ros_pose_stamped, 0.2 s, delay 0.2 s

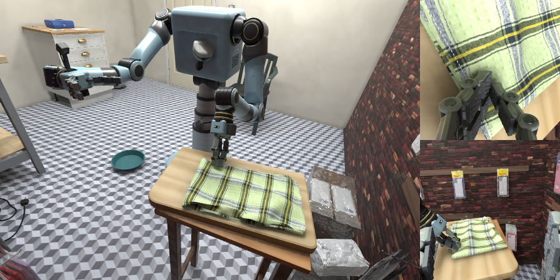R 654 20 981, 0 100 9, 100 0 -1, 104. L 519 336 750, 54 19 -82, 84 -18 52, 0. Camera 996 544 1174, -75 -38 -54, -49 87 7
right_pose: {position: {x: 0.6541, y: 0.0203, z: 0.9810}, orientation: {x: -0.480, y: -0.476, z: -0.520, w: 0.522}}
right_gripper: {position: 0.1040}
left_pose: {position: {x: 0.5188, y: 0.3362, z: 0.7496}, orientation: {x: 0.714, y: 0.632, z: 0.280, w: 0.114}}
left_gripper: {position: 0.0000}

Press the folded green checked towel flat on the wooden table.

right_pose: {position: {x: 0.6542, y: 0.0205, z: 0.9809}, orientation: {x: -0.480, y: -0.476, z: -0.520, w: 0.522}}
left_pose: {position: {x: 0.5187, y: 0.3378, z: 0.7762}, orientation: {x: 0.714, y: 0.632, z: 0.280, w: 0.114}}
